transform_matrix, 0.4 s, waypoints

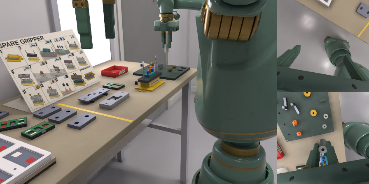R 325 -437 161, 0 -1 -100, -97 26 0, 18. L 338 334 323, 0 0 -100, 0 -100 0, 110. Base. Camera 118 826 400, 26 -90 -35, -96 -26 -4
right matrix: -0.258 -0.966 0.002 0.325 -0.966 0.258 -0.008 -0.437 0.007 -0.004 -1.000 0.161; gripper: 0.018
left matrix: 1.000 0.001 0.000 0.338 0.001 -1.000 0.001 0.334 0.000 -0.001 -1.000 0.323; gripper: 0.110
base: 0.000 0.000 0.000

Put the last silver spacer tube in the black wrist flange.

right matrix: -0.258 -0.966 0.004 0.379 -0.966 0.258 -0.001 -0.304 0.000 -0.004 -1.000 0.194; gripper: 0.008
left matrix: 1.000 0.001 0.001 0.338 0.001 -1.000 0.000 0.334 0.001 0.000 -1.000 0.323
